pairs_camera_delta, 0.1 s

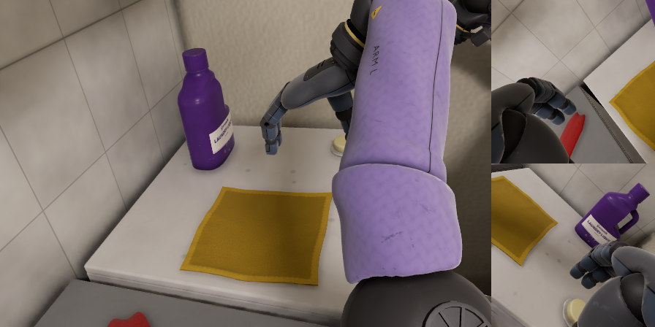R 332 -140 820, 13 84 53, -94 -6 33, 83, tips 17 -11 104, 26 92 107, 7 92 107. L 83 -25 501, 13 83 54, 94 6 -32, 83, tips 17 11 104, 26 -92 107, 7 -92 107. Camera 580, -13 -83 -54

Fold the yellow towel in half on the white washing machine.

R: position x=-6 y=+3 z=+9 rotation rx=-1.0 ry=+0.0 rz=+1.2 | L: position x=+0 y=+0 z=+0 rotation rx=+0.1 ry=+0.0 rz=+0.0
